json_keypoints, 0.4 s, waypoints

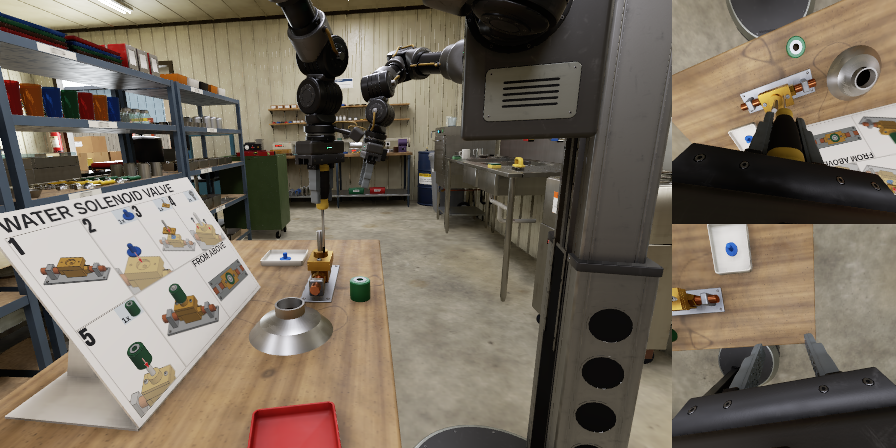R 405 -298 204, 23 9 -97, 37 -93 0, 55. L 418 32 214, 2 0 -100, 33 94 1, 29. Camera 137 759 336, 32 -92 -23, -95 -32 -3
{"right": {"points": [378.0, -308.3, 320.1, 391.3, -262.8, 203.6, 419.5, -332.8, 203.9]}, "left": {"points": [415.7, 32.0, 333.8, 426.6, 55.5, 214.1, 410.4, 9.4, 213.6]}}

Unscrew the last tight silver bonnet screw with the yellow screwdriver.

{"right": {"points": [378.1, -308.1, 319.9, 391.3, -262.7, 203.4, 419.5, -332.7, 203.7]}, "left": {"points": [423.2, 44.4, 332.5, 434.7, 45.5, 212.6, 415.7, 38.6, 212.4]}}
